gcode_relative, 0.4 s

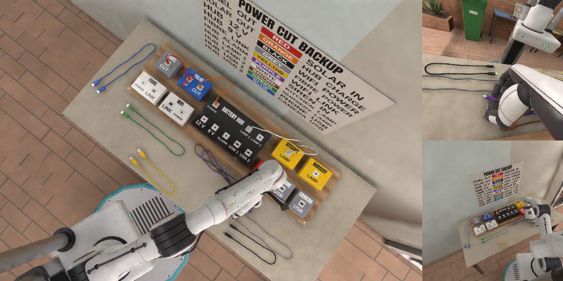R 609 -120 0, 7 -30 -95, -100 4 -8, 5, tips 24 48 155, 25 86 156, 9 62 105, -14 57 94, -30 55 85. Base. Camera 529 49 1277, 7 13 -99, 86 -51 0

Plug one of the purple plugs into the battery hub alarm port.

G91 G1 X0.1 Y0.0 Z0.8 A0.0 B0.0 C0.0 S4.5
M100 (index) -1.0 -0.1 -0.3
